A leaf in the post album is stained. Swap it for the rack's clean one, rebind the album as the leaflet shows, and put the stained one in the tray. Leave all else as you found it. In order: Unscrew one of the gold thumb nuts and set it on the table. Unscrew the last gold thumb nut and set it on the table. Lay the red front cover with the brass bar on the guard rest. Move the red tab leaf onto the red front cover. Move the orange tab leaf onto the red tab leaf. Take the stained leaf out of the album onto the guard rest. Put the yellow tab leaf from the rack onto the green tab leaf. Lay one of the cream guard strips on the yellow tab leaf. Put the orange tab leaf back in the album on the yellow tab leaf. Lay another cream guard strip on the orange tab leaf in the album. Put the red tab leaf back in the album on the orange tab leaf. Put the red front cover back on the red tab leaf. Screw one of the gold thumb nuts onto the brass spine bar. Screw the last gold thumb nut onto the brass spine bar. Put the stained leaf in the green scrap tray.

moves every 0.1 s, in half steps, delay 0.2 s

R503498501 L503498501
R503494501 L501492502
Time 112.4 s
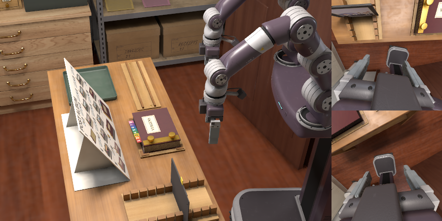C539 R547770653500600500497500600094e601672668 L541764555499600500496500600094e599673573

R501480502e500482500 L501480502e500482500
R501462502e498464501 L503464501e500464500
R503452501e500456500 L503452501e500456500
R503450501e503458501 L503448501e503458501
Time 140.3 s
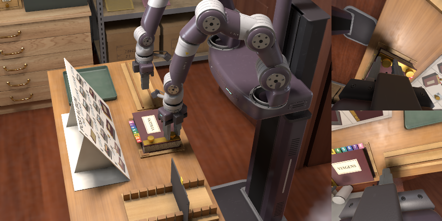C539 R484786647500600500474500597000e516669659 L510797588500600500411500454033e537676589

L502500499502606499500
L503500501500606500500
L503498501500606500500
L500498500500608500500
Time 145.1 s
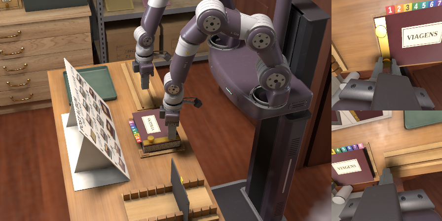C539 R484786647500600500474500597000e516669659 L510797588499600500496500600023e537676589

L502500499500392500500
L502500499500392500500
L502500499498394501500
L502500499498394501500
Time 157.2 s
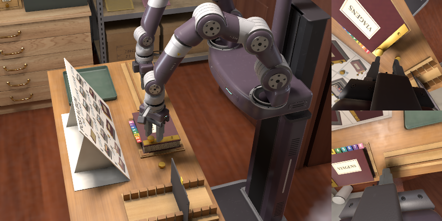C539 R484786647500600500474500597000e516669659 L493789578500600499574500433038e535676582

L495498515501556502500
L500498504501518502500
hold
L502498499500500500500
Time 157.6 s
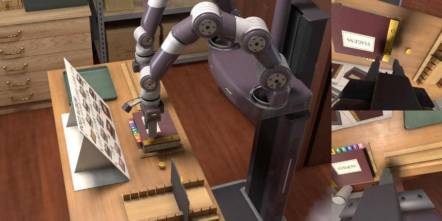C539 R484786647500600500474500597000e516669659 L490789583500600499528499404038e534677586

hold
hold
L503510501500500500503
L504522500
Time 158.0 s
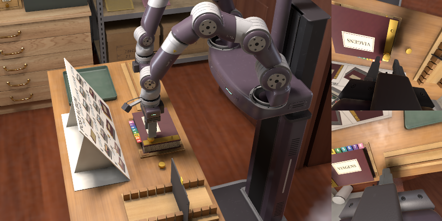C539 R484786647500600500474500597000e516669659 L490789583500600499528500404038e534677586

L503528498501498502496
L502530499
L502528499500500500500
L503522501
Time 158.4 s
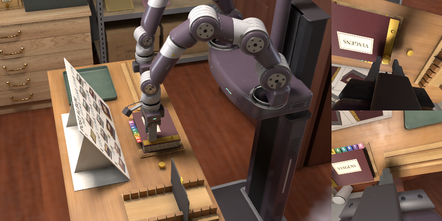C539 R484786647500600500474500597000e516669659 L491794583500600500528500404036e532680586

L503510501
L503502501
hold
L502498499500500500492
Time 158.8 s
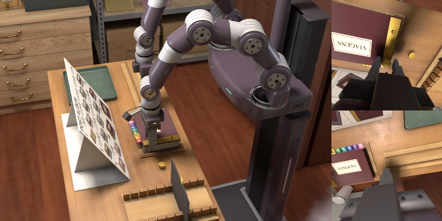C539 R484786647500600500474500597000e516669659 L490798583500600500528500404036e530684585

hold
hold
L503498501500500500492
hold
L503498501500500500492
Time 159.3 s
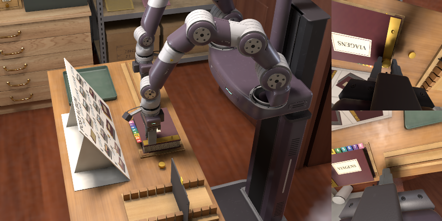C539 R484786647500600500474500597000e516669659 L490798583500600500528500404028e530684585

hold
L503498501500500500492
L503498501500492500500
L503498501500454500500
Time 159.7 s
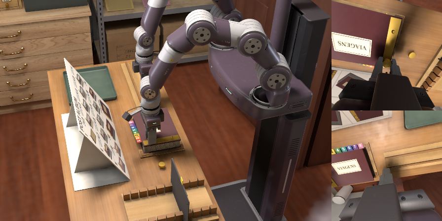C539 R484786647500600500474500597000e516669659 L490798583500600500528500404023e530684585

L503498501498412501500
L503498501498394501500
L503498501498392501500
L503498501500392500500
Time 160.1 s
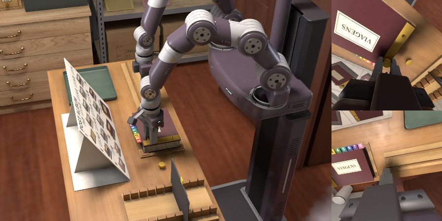C539 R484786647500600500474500597000e516669659 L490798583500600500567500426023e530684585

L503498501500392500500
L503498501498392501500
L501498502498392501500
L501498502500394500500
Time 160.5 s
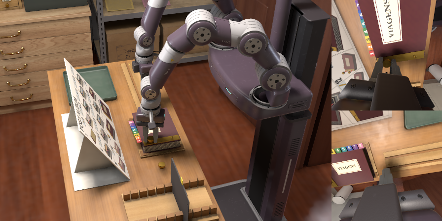C539 R484786647500600500474500597000e516669659 L491798583500600500600500500023e530683585

L501498502500394500500
L501498502500392500500
L501498502500392500500
L500498500498392501500
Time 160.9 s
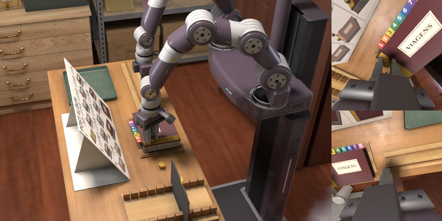C539 R484786647500600500474500597000e516669659 L491798583500600500567500574023e530684586

L500498500498394501500
L500498500498392501500
Re501500502 L502498499498392501500e493496500
L502498499498394501500
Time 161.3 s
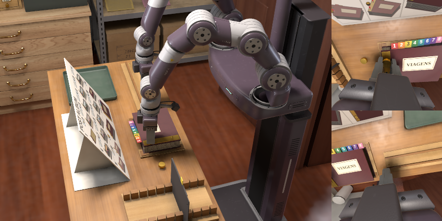C539 R484786647500600500474500597000e516669659 L491798583500600500490500600023e530684585

L502498499498392501500
L502498499498392501500
L502498499498392501500
L502498499498392501500
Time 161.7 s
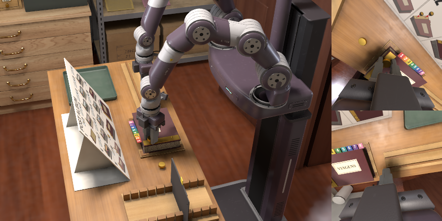C539 R484786647500600500474500597000e516669659 L491798583500600500420500560023e529683585

L502498499498394501500
L502498499500392500500
L502498499500392500500
L502498499498394501500
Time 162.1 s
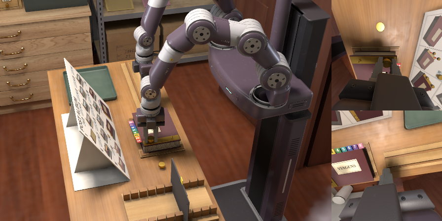C539 R484786647500600500474500597000e516669659 L490798583500600500402500481023e529683585

L502498499498392501500
L503498501499392498500
L503498501499400498500
L503498501498438501500
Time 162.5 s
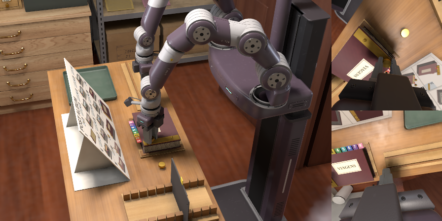C539 R484786647500600500474500597000e516669659 L490798583500600500448500415023e529683585

L503498501498480501500
hold
hold
L502498499500500500514
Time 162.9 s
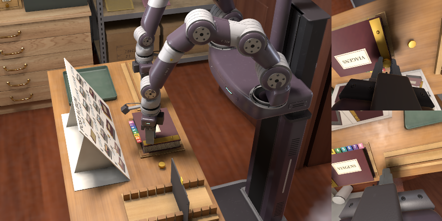C539 R484786647500600500474500597000e516669659 L490798583500600500483500401023e529683585

L502498499500500500509
hold
hold
L503500501500508500500
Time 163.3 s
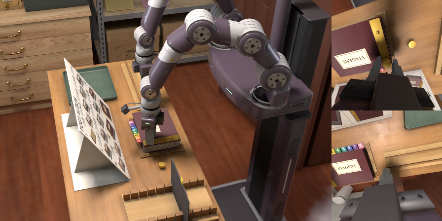C539 R484786647500600500474500597000e516669659 L490798583500600500483500401032e529683585

L503500501500546500500
L503498501500586500500
L500498500500604500500
L502498499500608500500
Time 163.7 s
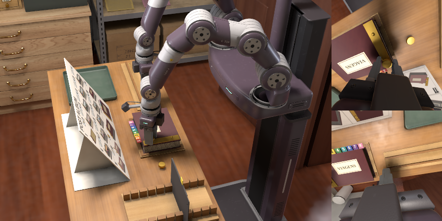C539 R484786647500600500474500597000e516669659 L491798583500600500468500405032e529683585

L503498501500608500500
L503498501502608499500
L502498499502608499500
L502498499502608499500
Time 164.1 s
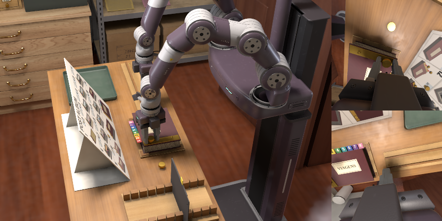C539 R484786647500600500474500597000e516669659 L490798583500600499409500458032e529683586

L503498501500606500500
L503498501501606502500
L503498501502608499500
L502500499502606499500
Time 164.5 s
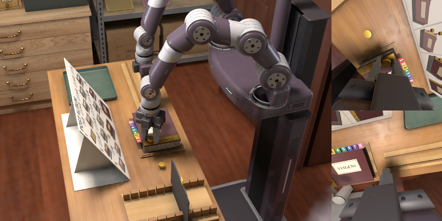C539 R484786647500600500474500597000e516669659 L490798583500600499413500549032e530683586

L500500500500608500500
L502498499500608500500
L503498501500606500500
L503498501500608500500
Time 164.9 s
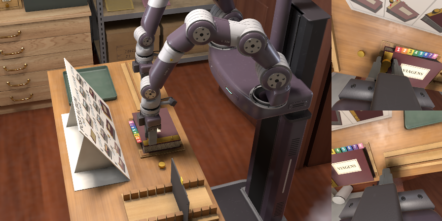C539 R484786647500600500474500597000e516669659 L490798583500600500478500597032e529683585

L503498501500608500500
L502498499500606500500
L502498499500608500500
L503498501500608500500
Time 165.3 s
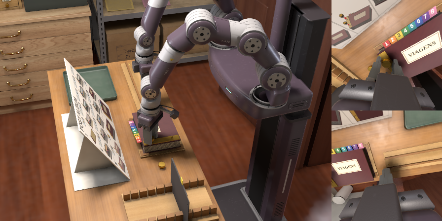C539 R484786647500600500474500597000e516669659 L490798583500600500557500582032e530683585

L503498501500608500500
L503498501500608500500
L502498499502608499500
L502500499502608499500
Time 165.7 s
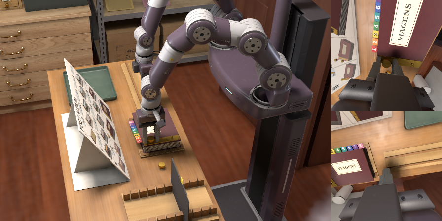C539 R484786647500600500474500597000e516669659 L491798583500600500597500523032e530683586

L502500499500606500500
L503498501500608500500
L501498502501608502500
L500498500501600502500
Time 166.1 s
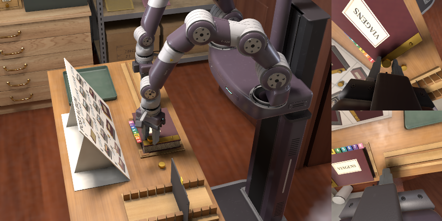C539 R484786647500600500474500597000e516669659 L491798583500600500577500436032e529683585

L502498499500562500500
L503498501500520500500
hold
L503498501500500500492
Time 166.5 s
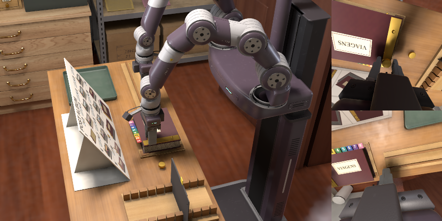C539 R484786647500600500474500597000e516669659 L490798583500600500528500404032e530683585

L502498499
hold
L502498499500498500492
hold
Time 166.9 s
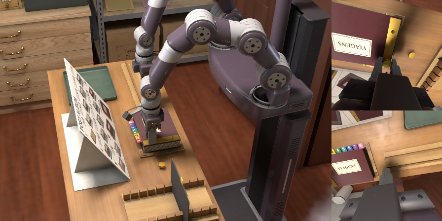C539 R484786647500600500474500597000e516669659 L491798583500600500528500404025e530683586

hold
L502498499500492500500
L502498499500454500492
L502498499498414501500
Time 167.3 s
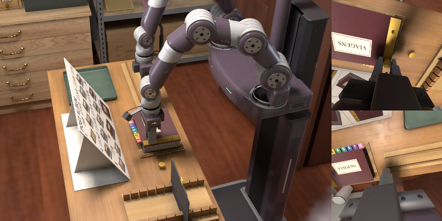C539 R484786647500600500474500597000e516669659 L491798583500600500529500404024e530683585

L502498499498396501500
L502498499498394501500
L502498499498392501500
L502498499498392501500
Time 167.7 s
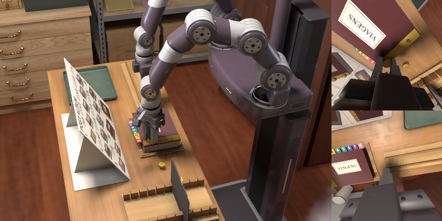C539 R484786647500600500474500597000e516669659 L491798583500600500581500441023e530683585

L502498499500394500500
L502498499500392500500
L502498499498392501500
L502498499498392501500
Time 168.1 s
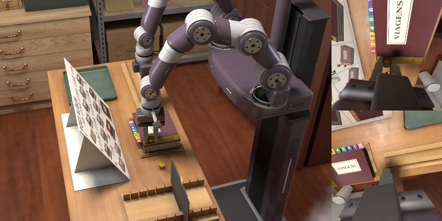C539 R484786647500600500474500597000e516669659 L490798583500600500598500521023e530683585

L502498499500392500500
L502498499500392500500
L503498501498394501500
L503498501498394501500
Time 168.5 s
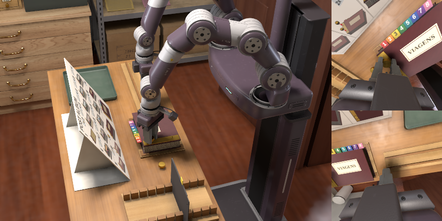C539 R484786647500600500474500597000e516669659 L490798583500600500559500581023e530683585

L503498501500392500500
L503498501500392500500
L503498501498392501500
L503498501497392499500
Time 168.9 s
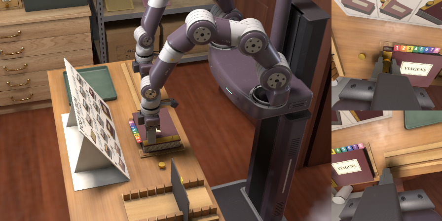C539 R484786647500600500474500597000e516669659 L490798583500600500470500595023e530683585

L503498501499394498500
L503498501500392500500
L503498501500392500500
L503498501500394500500
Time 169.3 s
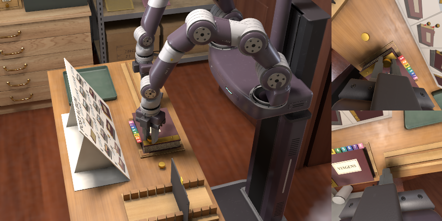C539 R484786647500600500474500597000e516669659 L490798583500600500409500542023e530683585

L503498501498392501500
L503498501498392501500
L503498501500392500500
L503498501500394500500
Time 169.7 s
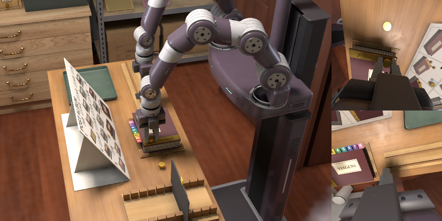C539 R484786647500600500474500597000e516669659 L491798583500600500408500461023e530683585

L503498501498392501500
L502498499498400501500
L502498499500438500500
hold
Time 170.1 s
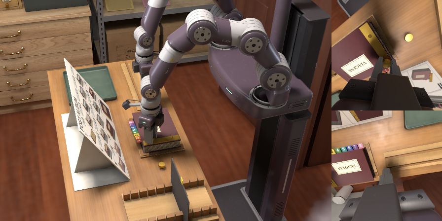C539 R484786647500600500474500597000e516669659 L491798583500600500466500406023e530683585

hold
L502498499498500501515
L502498499498500501509
L503498501500500500500
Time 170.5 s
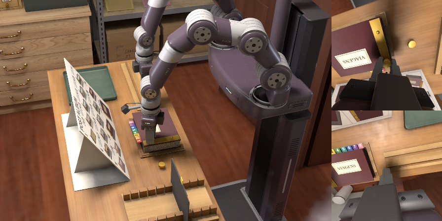C539 R484786647500600500474500597000e516669659 L491798583500600500483500401023e530683585

hold
L500498500500508500500
L500498500500546500500
L503500501500586500500
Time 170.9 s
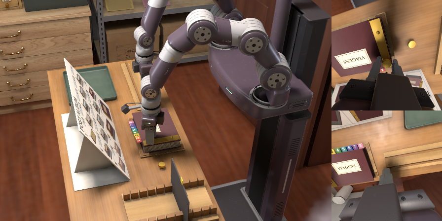C539 R484786647500600500474500597000e516669659 L491798583500600500483500401032e530683585

L503500501500604500500
L502498499500608500500
L502498499502608499500
L503498501502606499500
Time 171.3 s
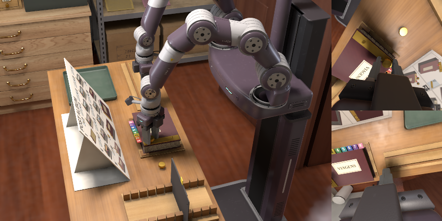C539 R484786647500600500474500597000e516669659 L491798583500600500434500425032e530683586

L503498501500606500500
L502498499500608500500
L502498499502608499500
L502498499502608499500
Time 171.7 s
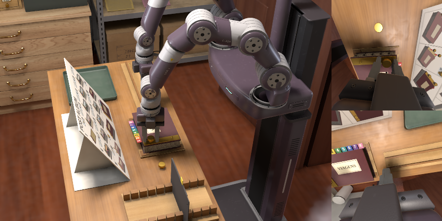C539 R484786647500600500474500597000e516669659 L491798583500600499400500509032e530683586

L503498501500608500500
L501498502500606500500
L501498502502608499500
L502498499502608499500
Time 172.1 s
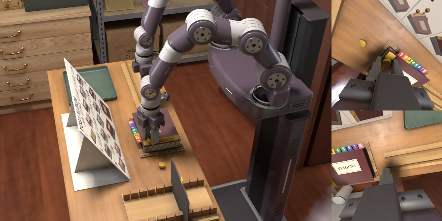C539 R484786647500600500474500597000e516669659 L491798583500600499440500580032e530683586

L502500499500608500500
L503500501500606500500
L503498501500606500500
L502498499500608500500
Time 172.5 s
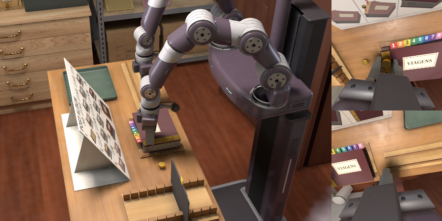C539 R484786647500600500474500597000e516669659 L490798583500600500519500598032e530683585

L502498499500608500500
L503498501502608499500
L503498501502606499500
L502498499500606500500
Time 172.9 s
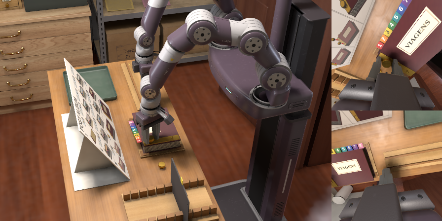C539 R484786647500600500474500597000e516669659 L490798583500600500586500552032e530683586

L502498499501608502500
L503498501501608502500
L503498501500606500500
L502498499500608500500
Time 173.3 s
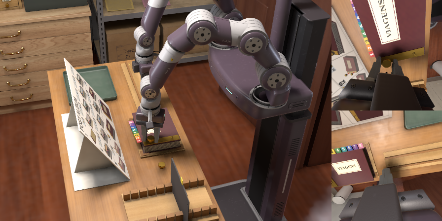C539 R484786647500600500474500597000e516669659 L490798583500600500596500472032e530683585

L500498500500608500500
L501498502500600500500
L503498501500560500500
L502500499500520500500
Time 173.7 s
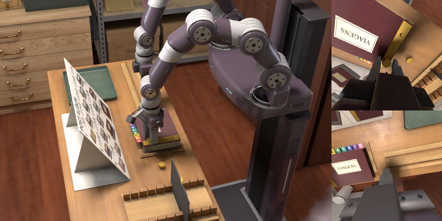C539 R484786647500600500474500597000e516669659 L490798583500600499544499410032e530683586

L502500499
L503498501500498500492
hold
L502498499501500502492
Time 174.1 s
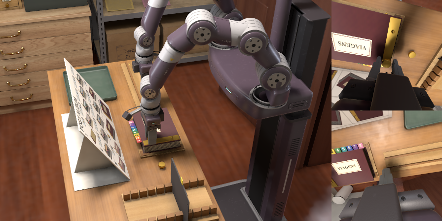C539 R484786647500600500474500597000e516669659 L490798583500600499528499404032e530683586

hold
L502498499500492500500
L502498499500454500500
L503498501500412500492
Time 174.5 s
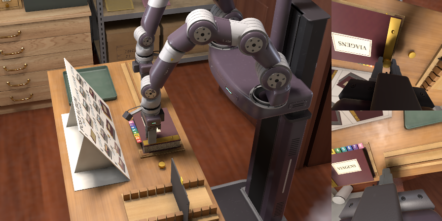C539 R484786647500600500474500597000e516669659 L491798583500600500529500404023e530683585

L502498499500396500500
L502498499500392500500
L502498499498392501500
L502498499498392501500
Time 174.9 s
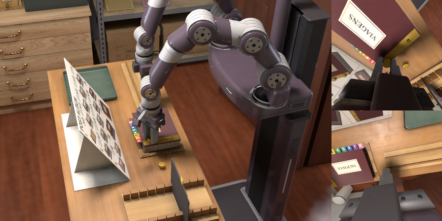C539 R484786647500600500474500597000e516669659 L491798583500600500575500434023e530683585

L502498499500394500500
L503498501500394500500
L503498501498394501500
Re501500502 L502498499500392500500e493496500
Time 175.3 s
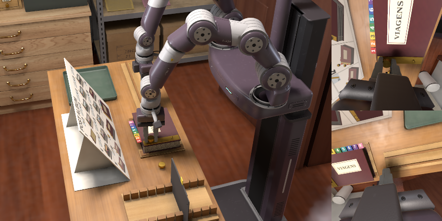C539 R484786647500600500474500597000e516669659 L490798583500600500598500521023e530683585

L502498499500392500500
L503498501498392501500
L503498501498392501500
L503498501500392500500
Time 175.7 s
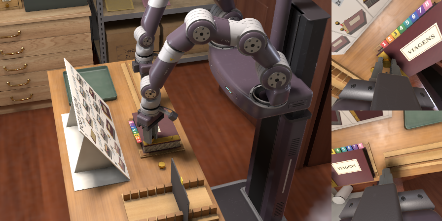C539 R484786647500600500474500597000e516669659 L490798583500600500551500586023e529683585

L503498501500392500500
L503498501498392501500
L503498501500394500500
L503498501500392500500
